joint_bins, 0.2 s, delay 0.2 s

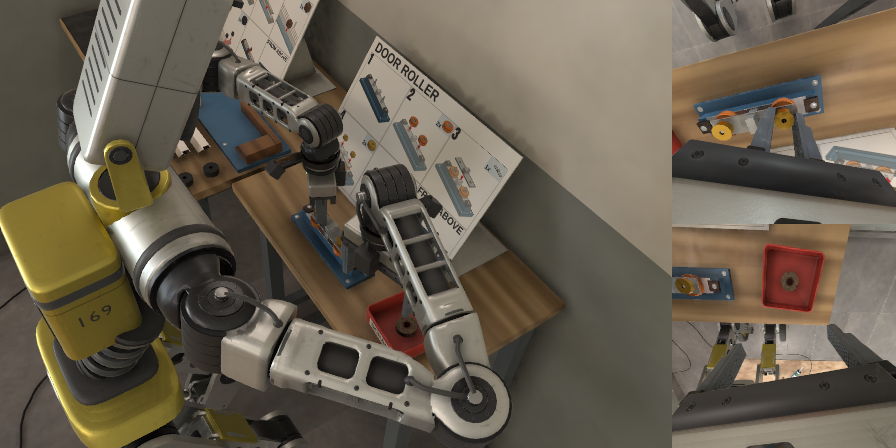R joints 82 56 -69 132 -83 104 64, 315 -193 162, -1 0 -100, 22 -98 0, 110. L joints 76 29 -83 111 78 -95 52, 379 68 64, 0 0 -100, 48 88 0, 24. Torso joints 345. Base. Camera -83 -646 970, 38 55 -74, 83 -56 1

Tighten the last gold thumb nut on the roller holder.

128 128 128 128 128 128 128 255 135 129 121 128 132 134 46 45 128 128 128 128
